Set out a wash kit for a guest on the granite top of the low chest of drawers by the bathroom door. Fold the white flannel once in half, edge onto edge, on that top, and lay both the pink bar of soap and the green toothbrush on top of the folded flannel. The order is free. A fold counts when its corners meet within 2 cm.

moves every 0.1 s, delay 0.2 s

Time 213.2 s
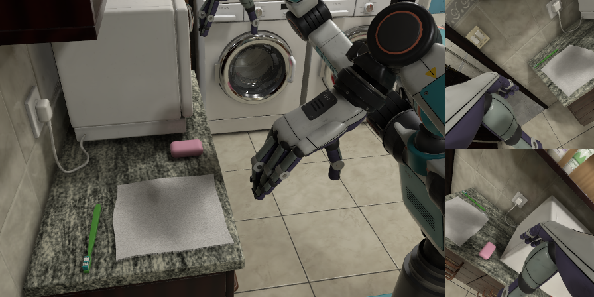C535 R500573474500600500402500483093t515490622i521603619m504605623r487605619l472601598e555582530 L524587362500600500598500518093t515510622i521397619m504395623r487394619l472398598e590582309

hold
Lm500501500
Li498500500m500515501r500508502l500502501
Li496500500m500539494r500536501l501519507
Li495500500m501558477r501558485l504543503
Lm502552466r503561465l509561482
Lm502531470r504540462l509549468
Li499500500r503517471l507527470
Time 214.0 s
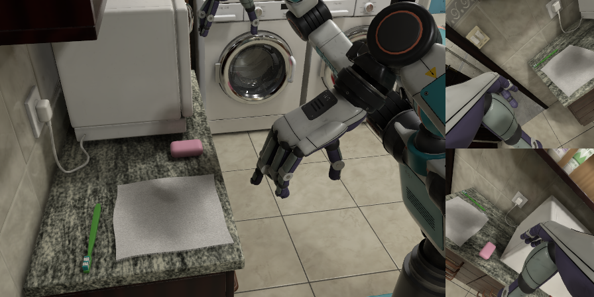C535 R500573474500600500402500483093t515490622i521603619m504605623r487605619l472601598e555582530 L524587362500600500598500518075t515510622i517397619m505444612r487441616l474428605e590582309

Lm501503493r501503489l503508483
Lr500501494
L498503504t500496500i500503501r500501497l501500497
L494508510t500492500i500506502r500501497
L489515520t500490500i500509503
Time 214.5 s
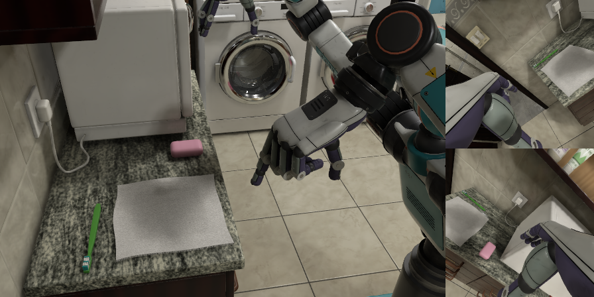C535 R500573474500600500402500483093t515490622i521603619m504605623r487605619l472601598e555582530 L524587362500600500598500518065t515510622i516397619m506463587r491468580l481468572e590582309

R501499500 L484522529500499500500t500489500i499510503
L480528535t500489500i499511502
L478530537t500489500i500511502e476497518
L478530538t500490500i500511501
L478530538t500493500i500510501
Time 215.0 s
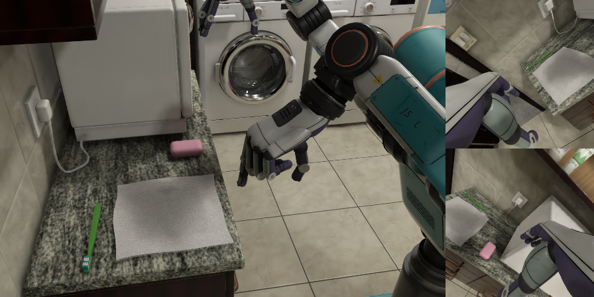C535 R500573474500600500402500483093t515490622i521603619m504605623r487605619l472601598e555582530 L515599376500600500598500518042t515495622i515411622m507463587r491468579l482467570e581581314

L478531538500499500500t500494500i500506500
L478531538t500496500i500504500
L478530538t500495500i500501500e472503530
L478530537501499501500t500501500i500501500e475503530
L482533532t500499500i500501500
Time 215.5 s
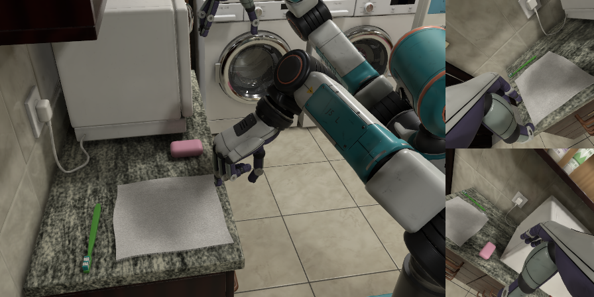C535 R500573474500600500402500483093t515490622i521603619m504605623r487605619l472601598e555582529 L502616397501600499598499519026t515484622i515422623m507464587r491468579l482467570e565582327

L486538524t500499500
L491534514t500500499i500498500
L497526506t500498500i499500500
L500515502t500499500i500501500
L501506500
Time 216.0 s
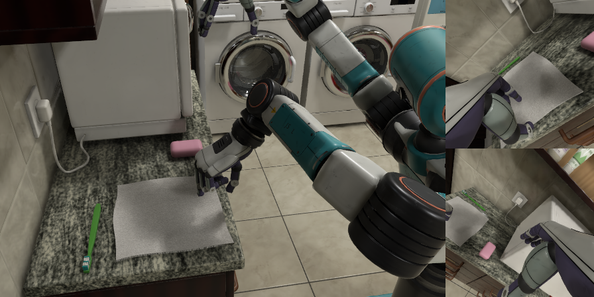C535 R500573474500600500402500483093t515490622i521603619m504605623r487605619l472601598e555582530 L494634410500600500598500520025t515483622i515422623m507464587r491468579l482467570e553587339

Li500501500
L501499500
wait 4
L500498500
hold
hold
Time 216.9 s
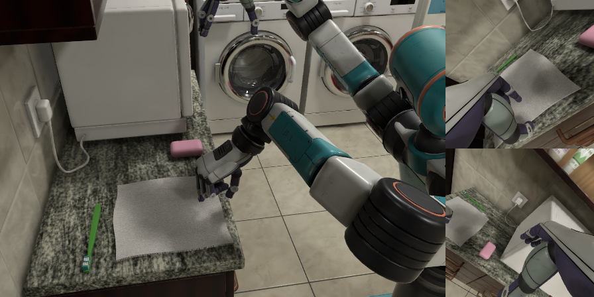C535 R500573474500600500402500483093t515490622i521603619m504605623r487605619l472601598e555582530 L494637410500600500598500520023t515482622i515424623m507464587r491468579l482467570e552589339

hold
L500501500
L500503500
L500505500
L500506500
L500506500
L500505500e500499501
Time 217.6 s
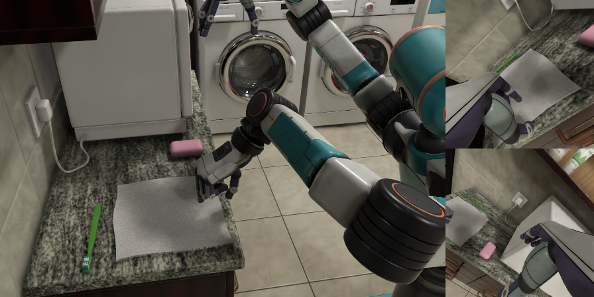C535 R500573474500600500402500483093t515490622i521603619m504605623r487605619l472601598e555582530 L493638410500600500598500520023t515482622i515424623m507464587r491468579l482467570e551590339

L500505500
L501505500
L501506500
L500505500
L500505500
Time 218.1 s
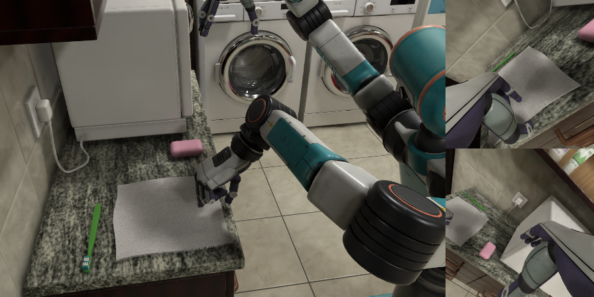C535 R501573474500600500402500483093t515490622i521603619m504605623r487605619l472601598e555582530 L493642410500600500598500520023t515482622i515424623m507464587r491468579l482467570e551590339

L501499500
hold
L500500500
hold
hold
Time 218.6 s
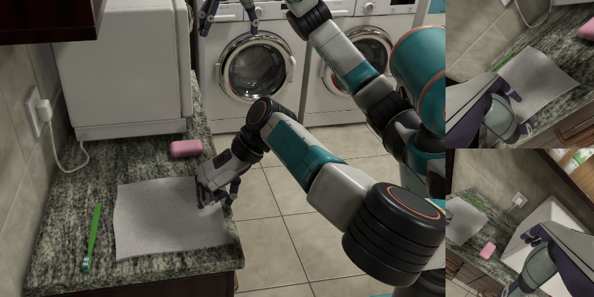C535 R500573474500600500402500483093t515490622i521603619m504605623r487605619l472601598e555582530 L493642410500600500598500520023t515482622i515424623m507464587r491468579l482467570e551591338

hold
L504499500
L507499501i501499499
L509499501
L510500501
L509500502i500501500
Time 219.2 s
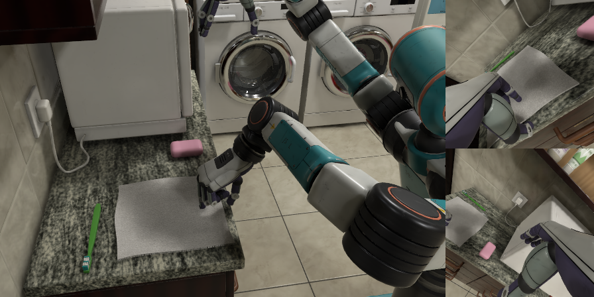C535 R500573474500600500402500483093t515490622i521603619m504605623r487605619l472601598e555582530 L495642410500600500598500520023t515482622i515423623m507464587r491468579l482467570e551591338

L508499502500500501500
L511501502499500506500
L513502502498500511500i499501500
L513504502497500515500
L512505502496500518500e501492506
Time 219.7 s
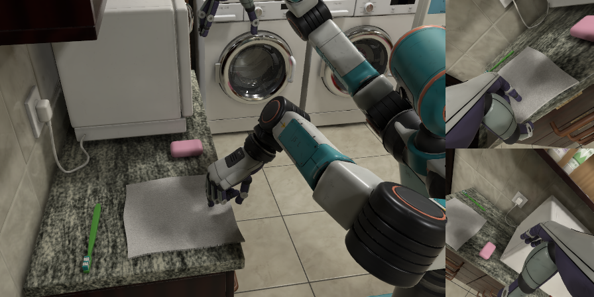C535 R500573474500600500402500483093t515490622i521603619m504605623r487605619l472601598e555582530 L499642411498600500598502520023t515482622i516423623m507464587r491468579l482467570e552590338

L511505502496500519500
L510505502497500519500
L507506501497500518500
L506506501496500518500
L505505501496500519500e491501523
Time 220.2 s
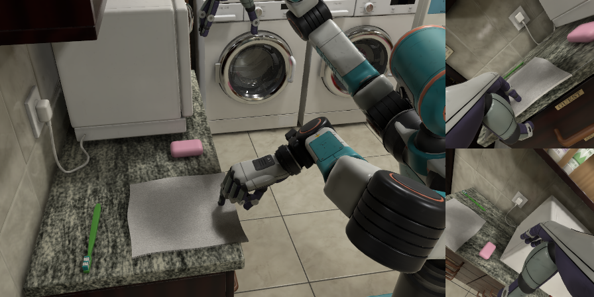C535 R501573474500600500402500483093t515490622i521603619m504605623r487605619l472601598e555582530 L505645412464593493591537519023t515482622i515423622m507464587r491468579l482467570e552587341

L504506501497500519500e490502523
L503506501497500519500e489504525
L502506501496500518500
L501505501497500516500e491505527
L501504500498499514500t500498500i500502501e497491535
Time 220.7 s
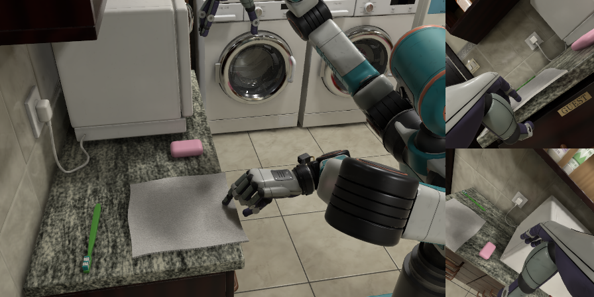C535 R501573474500600500402500483093t515490622i521603619m504605623r487605619l472601598e555582530 L506648413434574487572568515023t515482622i515423623m507464587r491468579l482467570e546588352

L500499499498499509500t500495500i500505501e502486527
L498496500
L498495499t499496500i500507500
L499495499t500496500i501508500
L499495500t500496500i501509499
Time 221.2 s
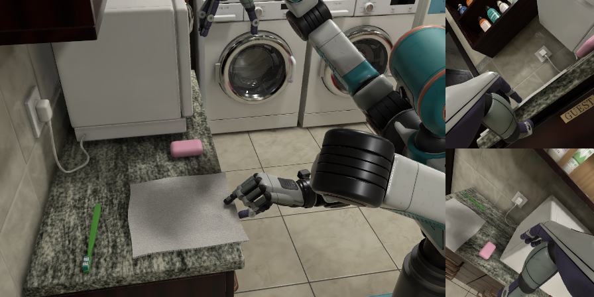C535 R501573475500600500402500483093t515490622i521603619m504605623r487605619l472601598e555582530 L505648413420558484557582511018t515478622i515427623m507464587r491468579l482467570e544586365

L498496500t500496500i501507499
L498496500t500495500
L499496500t500495500i500501500
L501495500t500495500i500498501
L501494500t500495499i500499500e503494498
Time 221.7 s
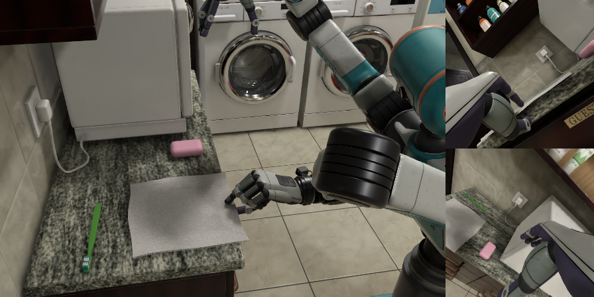C535 R500573474500600500402500483093t515490622i521603619m504605623r487605619l472601598e555582530 L504646412420558484557581512007t515473622i516437622m507464587r491468579l482467570e545585363

L501494500t500495500i500502500e504492500
L501494500t500495500
L501494500t500496500i499500500
L501494499t500496500i500501500
L501494500t500496500i501504499
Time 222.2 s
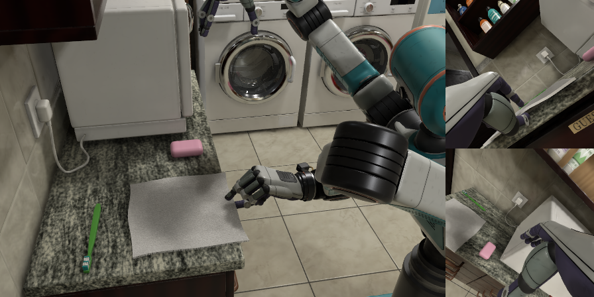C535 R501573474500600500402500483093t515490622i521603619m504605623r487605619l472601598e555582530 L504643413420558484557581512000t515465622i516438622m507464587r491468579l482467570e547582363

L500495500t500496500
L500497500t500496500
L500498500t499495500i499495501
L499498500501500498500
L497497499501500495500t499494499
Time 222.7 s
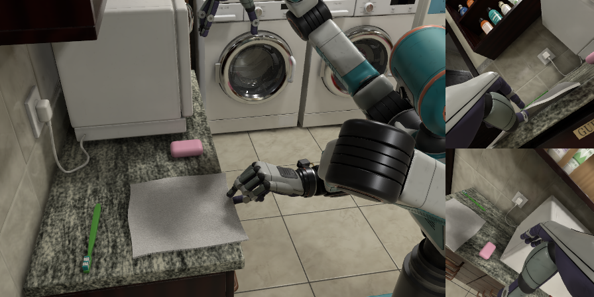C535 R500573474500600500402500483093t515490622i521603619m504605623r487605619l472601598e555582530 L504641412420558483557581512000t516461622i517442621m507463587r491468579l482467570e548581362

L495496498501500491500t500493499i500501500
L493494498502500487500i501504500e511492479
L491493498503500485500t499493498i500505499e512493477
L490493498503500485500t499493498i500505499e512493478
L490493498503500484500i500504499
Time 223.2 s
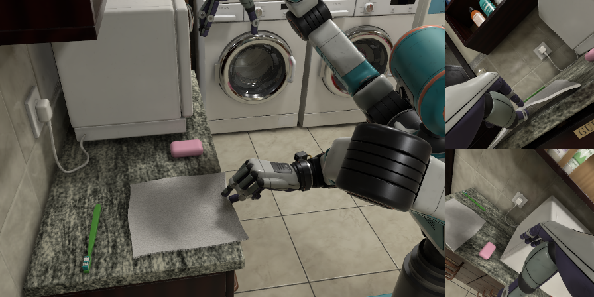C535 R500573474500600500402500483093t515490622i521603619m504605623r487605619l472601598e555582530 L502639412429568485567573514000t516459624i516438622m506462588r491468579l482467570e551578355

L491493498503500484500
L491493498503501485500i501504499
L492494499503501487500i500502499
L494495499502500490500i500502500
L496497499501500493500t499496498i499496501e503498497
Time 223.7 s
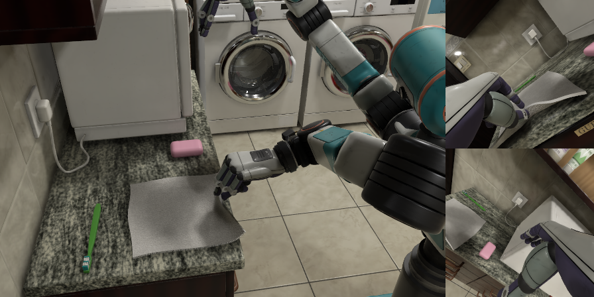C535 R500573474500600500402500483093t515490622i521603619m504605623r487605619l472601598e555582530 L498637411452587490585549517000t516459624i516441622m506462588r491468579l482467570e557577344

L498498500i499496501
Li500499500
Lt499497498i501504499
Lt499498499i501504500
Li500497501
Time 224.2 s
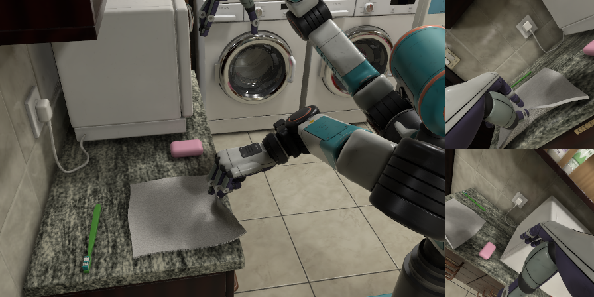C535 R501573474500600500402500483093t515490622i521603619m504605623r487605619l472601598e555582530 L496635411462592492590539518000t516459623i516438622m506462587r491468579l482467570e558576342

Lt499499499i499496501
Li499500500
Li500504499
L499499500501500498500t499499499
L496498499501500495500i500504499
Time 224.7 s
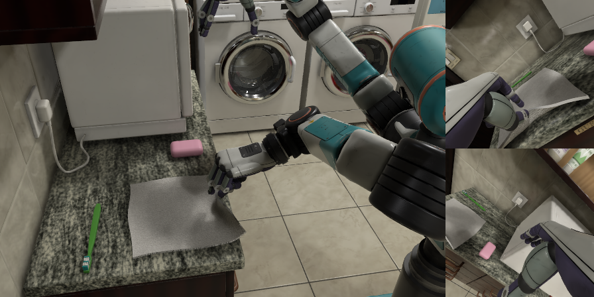C535 R500573474500600500402500483093t515490622i521603619m504605623r487605619l472601598e555582530 L496635411462592492590539518000t516460623i516438622m506463587r491468579l482467570e558576343

L491496498501499492500t499500500i500501500
L488494497502499489500i499495501
L486494497503500486500i499497501
L485493497503500485500i500502500
L484493497503499485500
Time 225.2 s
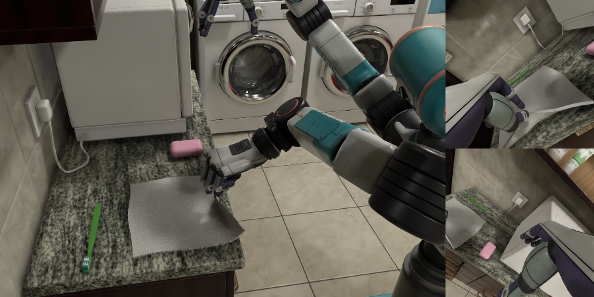C535 R500573474500600500402500483093t515490622i521603619m504605623r487605619l472601598e555582530 L493634410473596494594528520000t515461622i516442622m507463587r491468579l482467570e558577341

L484493497503499485500i501505499e494503508
L485494497503500485500i501504499
L485494497503500486500i500501499
L484496497503499486500t500494498i500504499m500501498r500501498l501501499
L484497497503500486500m500502496r500501496l501501497
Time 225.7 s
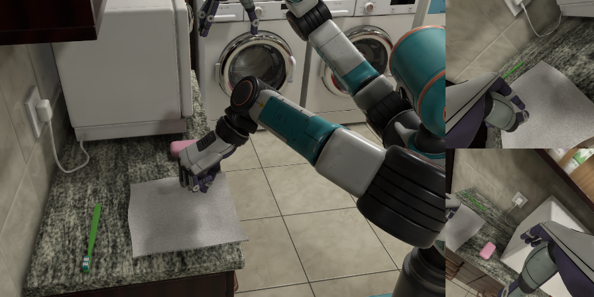C535 R500573474500600500402500483093t515490622i521603619m504605623r487605619l472601598e555582530 L486631409499600500598501521000t515461623i517444621m507463587r491468579l482467570e554580344

L483497497503500485500t500494498m500502496l501501496
L483498496503500485500m500502496r500501496
L479501496502500487500t500494498i501503499m500502496r500501496l501500497
L472504494502500489500m500502496r500501496
L469506494502500492500m500502496r500501496
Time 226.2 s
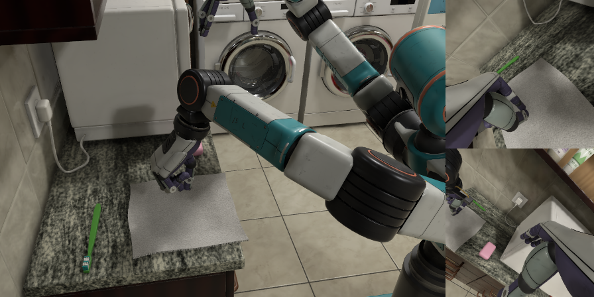C535 R500573474500600500402500483093t515490622i521603619m504605623r487605619l472601598e555582530 L477629407530595507593469521000t516459622i517447620m506464585r491469575l482469566e547587353

L471509494t500494498i500503499m500502496
L474510494499500503500m500502496l501500500
L475512494498499506500r500500498
L478514495498499507500
L483515497499500506500
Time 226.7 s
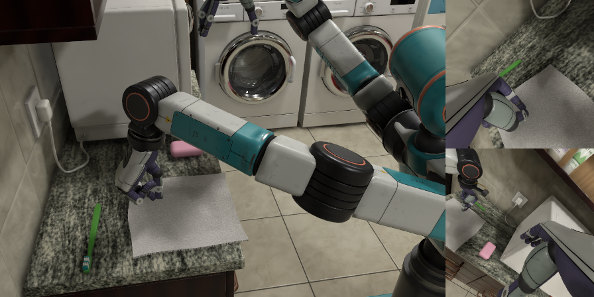C535 R500573474500600500402500483093t515490622i521603619m504605623r487605619l472601598e555582530 L462634404540591509589459519000t516459622i517447620m506465581r492470572l483469564e539597371

L489512497500500504500e496513499
L495506499
hold
L500499500
hold
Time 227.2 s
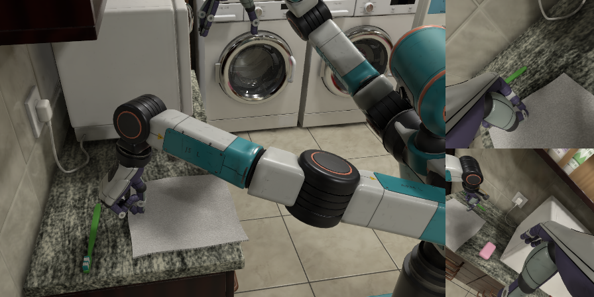C535 R500573474500600500402500483093t515490622i521603619m504605623r487605619l472601598e555582530 L454640402533594508592466520000t516459622i517447620m506466580r492470571l483469563e537603374

hold
L507498501499500502500t500495498i500502499
L514496503499500503500t499503500i499494501m500500501r500500501l500500502
L523494503499500505500t499516501i498483503m500499504r500499503l500500504
L531493506499500506500t499522500i498478503m500499505r500498505l500500505
Re500500500 L539492507499500508500t500519500m500499505r500499503l500500504e515482458
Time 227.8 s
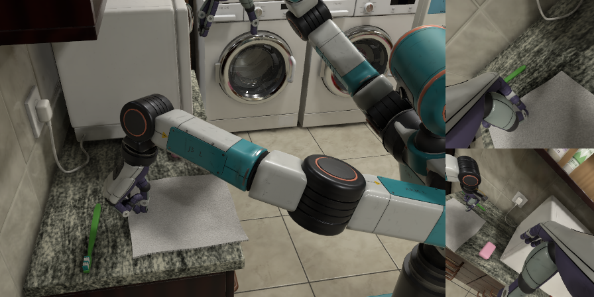C535 R500573474500600500402500483093t515490622i521603619m504605623r487605619l472601598e555582530 L457640402530595507593469521000t516459622i517446620m506466580r492470571l483469564e538601367

L543491509499501509500m500499503r499499503l500499502e518480463
L545492509498501509500l500499502
L545492509498500508500l500499502
L545491509498500508500r500500501l500499502
L544493510498501508500
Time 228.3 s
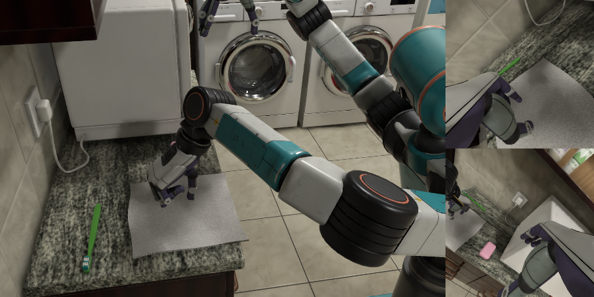C535 R501573474500600500402500483093t515490622i521603619m504605623r487605619l472601598e555582530 L476636407515599503597485521021t515481622i515424623m506464586r491469577l482468568e547592346

L539502508499501507500e511489490
L533510506499500505500e507493494
L522514504e502499497
L512513503
L505508501
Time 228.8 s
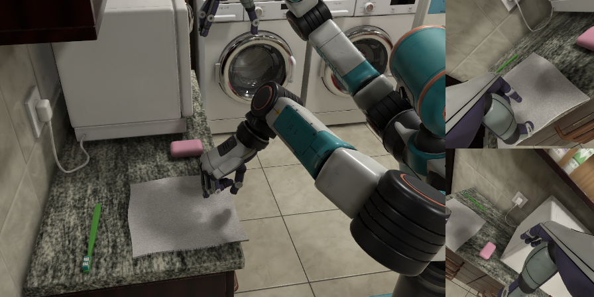C535 R501573474500600500402500483093t515490622i521603619m504605623r487605619l472601598e555582530 L498636411500600500598500521022t515482622i515424623m506464587r491468579l482468570e553586339

hold
hold
hold
hold
hold
hold
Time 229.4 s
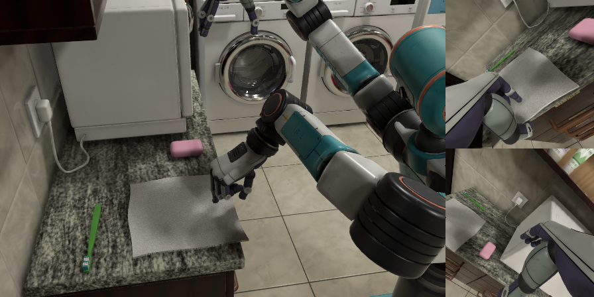C535 R500573474500600500402500483093t515490622i521603619m504605623r487605619l472601598e555582530 L501640412500600500598500521022t515482622i515424623m506464587r491468579l482468570e553587338

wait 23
L500504500
L500508500
L501507500
L501504500
L502502501
L504502501500500501500
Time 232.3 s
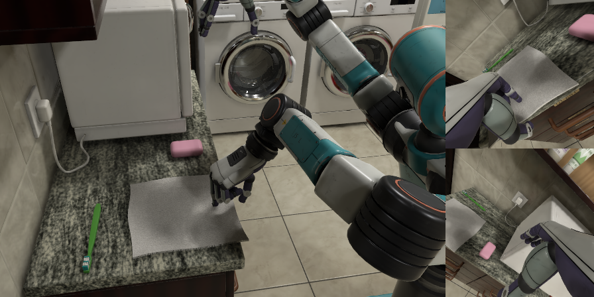C535 R500573474500600500402500483093t515490622i521603619m504605623r487605619l472601598e555582530 L501642412501600500598499521022t515482622i515424623m506464587r491468579l482468570e552588338

L507502501499500506500i500500499
L509504501498500511500i500501499
L510505502497500515500
L510506502496500518500e500493508
L509506502496500519500e498494511
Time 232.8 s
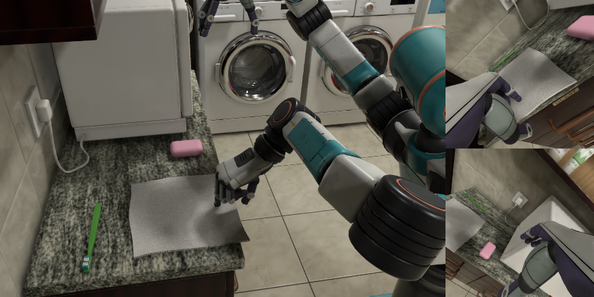C535 R500573474500600500402500483093t515490622i521603619m504605623r487605619l472601598e555582530 L503643412491600498597509521024t515482622i515422623m506464587r491468579l482468570e553587338

L508506502497500519500e496496513
L506506501496500518500i501503500
L505506501496500518500
L504506501496500519500
L503506501496500519500i500504500
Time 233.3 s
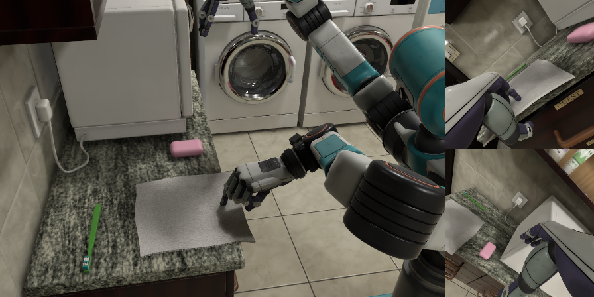C535 R501573474500600500402500483093t515490622i521603619m504605623r487605619l472601598e555582530 L506646413458590491588543519024t515482622i515422622m506464587r491468579l482468570e551585344

L502506501497500519500e489505527
L501506500497500519500
L501506500496500517500e490506527
L500505500497500514500e497495535
L499502500498500508500e501491525
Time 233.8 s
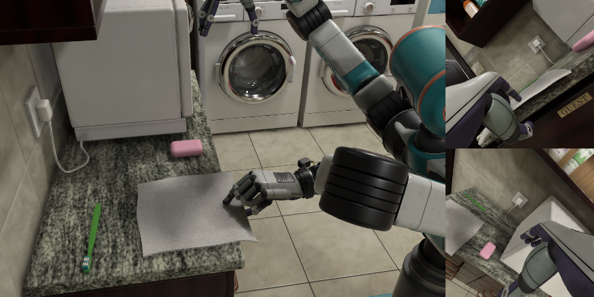C535 R501573474500600500402500483093t515490622i521603619m504605623r487605619l472601598e555582530 L506648413429569485567573514023t515482622i515423622m506464586r491468579l482468570e545588357

Li500504501
L500501499500499500500
hold
hold
hold
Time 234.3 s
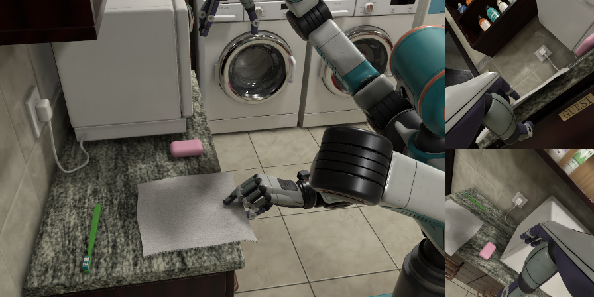C535 R501573474500600500402500483093t515490622i521603619m504605623r487605619l472601598e555582530 L505649413420558483557582512023t515482622i515423623m506464586r491468579l482468570e544586367

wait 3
Li500504499
hold
hold
Li500504499
Lt500499500i500502500
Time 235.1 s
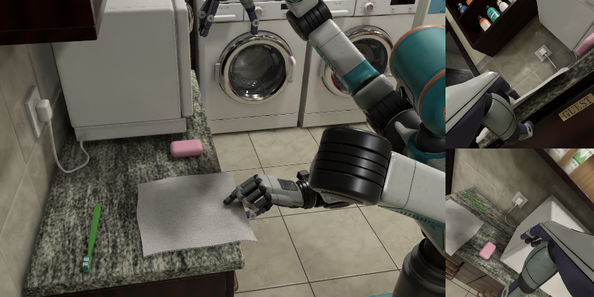C535 R500573474500600500402500483093t515490622i521603619m504605623r487605619l472601598e555582530 L505649413420558483556582512023t515482622i515423623m506464587r491468579l482468570e544586367

L500497499t500496500i500501500
L499494499t500495500i500500501
L498494500e503493497
L498494500t500496500e504493500
L499495500t500496500i500494500
L499496499t500496500i500492500
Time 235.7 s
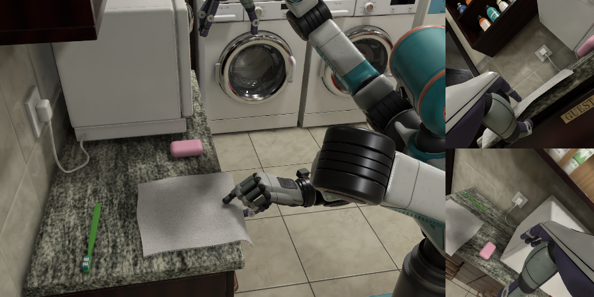C535 R500573474500600500402500483093t515490622i521603619m504605623r487605619l472601598e555582530 L505648413420558483557581512019t515478622i515423623m506464586r491468579l482468570e545585366

L499496499t500496500
L499496500t500496500
L500495500t500496500i500499500
L500494500t500496500
L501493500t500496500
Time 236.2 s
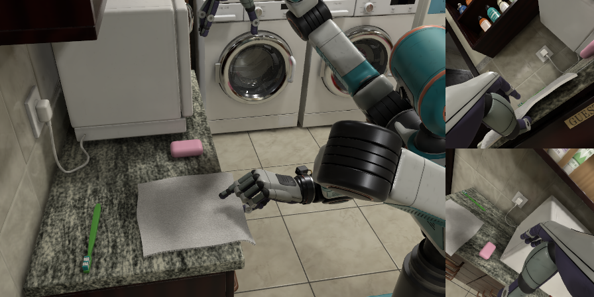C535 R501573474500600500402500483093t515490622i521603619m504605623r487605619l472601598e555582530 L504646413420558483557581512017t515472622i515415623m506464587r491468579l482468570e546583365

L502494500
L501494500t499497500
L500494500t499497500
L500494500t500497500
L501494500t500497500
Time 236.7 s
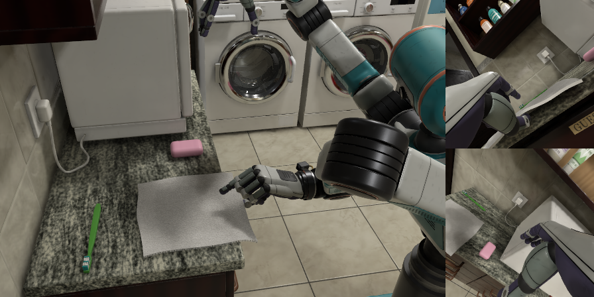C535 R500573474500600500402500483093t515490622i521603619m504605623r487605619l472601598e555582530 L504643413420558483557581512012t515467622i515415623m506464587r491468579l482468570e547581364

hold
Lt500498500
Lt500498500
Lt500497500
L500499500t500497500
Lt500497500
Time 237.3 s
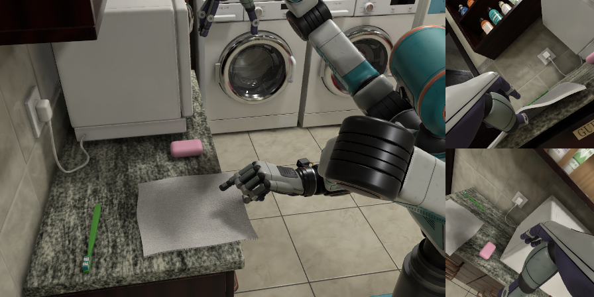C535 R500573474500600500402500483093t515490622i521603619m504605623r487605619l472601598e555582530 L504641413420558483557581512007t515462622i515415623m506464587r491468579l482468570e548580363

Lt500497500
Lt500496500
hold
Lt500496499
Lt500495499
Lt499495499
hold
Lt499495499
Lt499494499
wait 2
Lt499497498i500501500
Lt500492495i500507500m500502498r500501498l501500500
Lt499497498i500501500m500501499r500500499l500500501
Lt499496499i500502500m500501500
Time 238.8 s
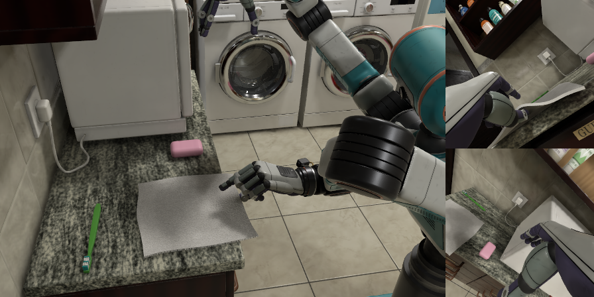C535 R500573474500600500402500483093t515490622i521603619m504605623r487605619l472601598e555582530 L504640413420558483557581512004t516458624i515415623m506462587r491468579l482468570e548580363

Lt499499500i500503500
Lt499497500i500505500
Lt499496499i500505500
Lt499495499i500505500
Li499505500
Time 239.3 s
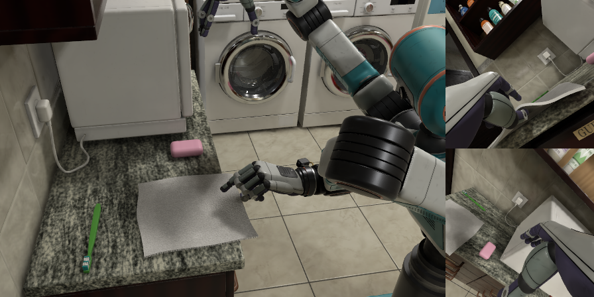C535 R500573474500600500402500483093t515490622i521603619m504605623r487605619l472601598e555582530 L504640413420558483557581512001t516458623i515422623m506463587r491468578l481468570e548580363

Li499505500
Lt499494499i500505500
Li500506500
Li501506499
Lt499494498i501506499
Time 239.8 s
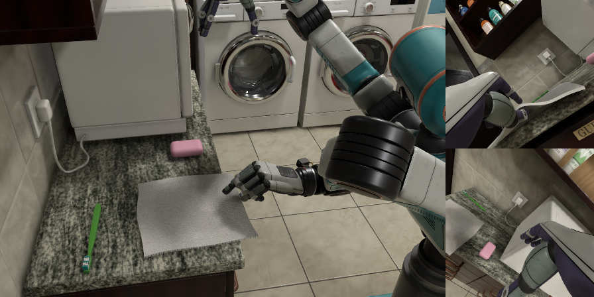C535 R500573474500600500402500483093t515490622i521603619m504605623r487605619l472601598e555582530 L504640413420558483557581512000t516458623i515429623m506462587r491468578l481468570e548580363

hold
Li500499500
hold
hold
hold
Lt498498499
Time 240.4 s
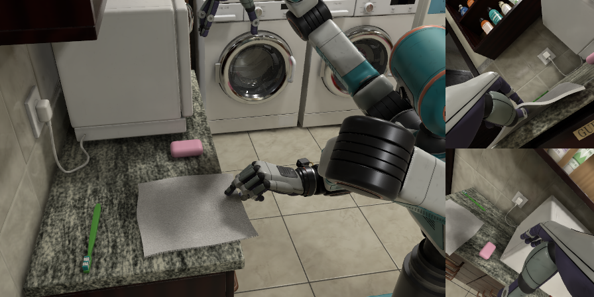C535 R500573474500600500402500483093t515490622i521603619m504605623r487605619l472601598e555582530 L504640413420558483557581512000t517456623i516434622m506462588r491468578l481468570e548580363

Lt499493496i500501500m500502498r500501499l501500500
Lt498498499i499495501m500501499
Lt498496499i499498501
Li500501500
Li500506499
hold
Li500502500
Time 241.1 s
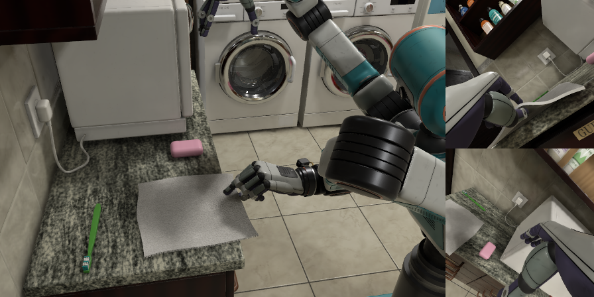C535 R500573474500600500402500483093t515490622i521603619m504605623r487605619l472601598e555582530 L504640413420558483557581512000t517456623i515432623m506462587r491469578l482468570e548580363

Li500499500
hold
Li500502500
Li500504499
Lt499498498i501505499
hold
Li500498501
Lt498499499
Lt498500499
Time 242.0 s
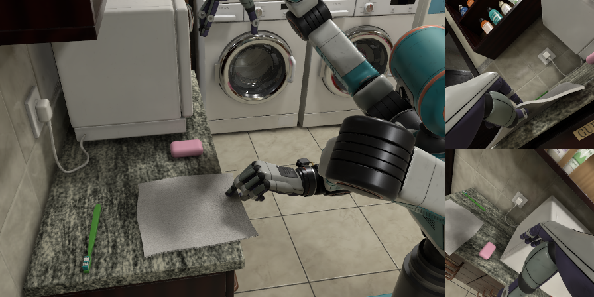C535 R500573474500600500402500483093t515490622i521603619m504605623r487605619l472601598e555582530 L504640413420558483557581512000t517457623i516439622m506463587r491469578l482468570e548580363

Li500502500
Li500504499
Lt499500500i501505499
Lt499501500
Li500497501
